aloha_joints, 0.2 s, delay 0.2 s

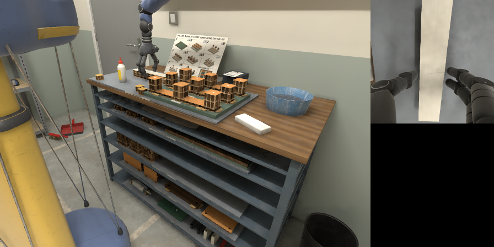R joints 87 30 -112 96 -67 -5 -3, 747 -142 940, -1 0 -100, -93 37 1, 67, tips 0 -46 176, 15 44 178, -15 44 178. Torso joints 913. Base. Camera -487 -734 1267, 85 24 -46, 28 -96 1
[1.511, 0.529, -1.960, 1.682, -1.162, -0.096, -0.048, 0.44, 0.000, -0.046, 0.176, 0.015, 0.044, 0.178, -0.015, 0.044, 0.178, 0.913, 0.000, 0.000, 0.000]

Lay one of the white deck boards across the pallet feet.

[1.511, 0.528, -1.959, 1.681, -1.162, -0.094, -0.049, 0.36, 0.000, -0.040, 0.176, 0.015, 0.039, 0.178, -0.015, 0.039, 0.178, 0.913, 0.000, 0.000, 0.000]
